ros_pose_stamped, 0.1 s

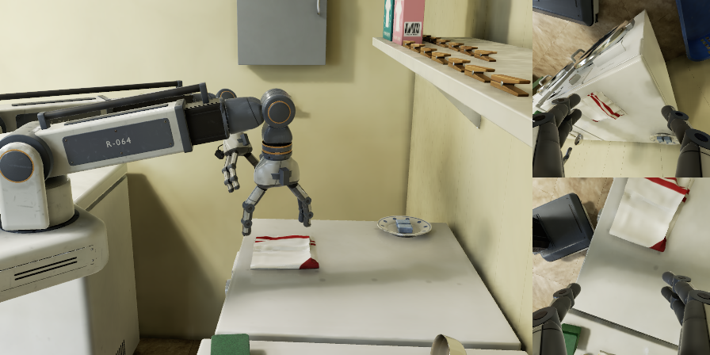R 442 -424 147, 6 7 -100, 95 -31 3, 112, tips 0 -66 146, 12 64 147, -12 64 147. L 649 -79 109, -6 -54 -84, 98 14 -16, 112, tips 0 65 146, 12 -64 147, -12 -64 147. Camera -296 -1256 575, 62 73 -28, 76 -65 -1
right_pose: {position: {x: 0.4420, y: -0.4236, z: 0.1467}, orientation: {x: -0.808, y: -0.587, z: -0.044, w: 0.013}}
right_gripper: {position: 0.1125}
right_thumb: {thumb_x: 0.0000, thumb_y: -0.0656, thumb_z: 0.1456}
right_index: {index_x: 0.0115, index_y: 0.0638, index_z: 0.1468}
right_middle: {middle_x: -0.0115, middle_y: 0.0642, middle_z: 0.1470}
left_pose: {position: {x: 0.6487, y: -0.0789, z: 0.1094}, orientation: {x: 0.613, y: 0.738, z: -0.237, w: 0.153}}
left_gripper: {position: 0.1118}
left_thumb: {thumb_x: 0.0000, thumb_y: 0.0652, thumb_z: 0.1460}
left_index: {index_x: 0.0115, index_y: -0.0637, index_z: 0.1470}
left_middle: {middle_x: -0.0115, middle_y: -0.0637, middle_z: 0.1471}

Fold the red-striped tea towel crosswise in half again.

right_pose: {position: {x: 0.4326, y: -0.4303, z: 0.1543}, orientation: {x: -0.809, y: -0.587, z: -0.044, w: 0.013}}
right_gripper: {position: 0.1128}
right_thumb: {thumb_x: 0.0000, thumb_y: -0.0660, thumb_z: 0.1457}
right_index: {index_x: 0.0115, index_y: 0.0642, index_z: 0.1468}
right_middle: {middle_x: -0.0115, middle_y: 0.0646, middle_z: 0.1469}
left_pose: {position: {x: 0.6473, y: -0.0599, z: 0.1258}, orientation: {x: 0.611, y: 0.748, z: -0.215, w: 0.143}}
left_gripper: {position: 0.1122}
left_thumb: {thumb_x: 0.0000, thumb_y: 0.0653, thumb_z: 0.1460}
left_index: {index_x: 0.0115, index_y: -0.0641, index_z: 0.1469}
left_middle: {middle_x: -0.0115, middle_y: -0.0641, middle_z: 0.1470}
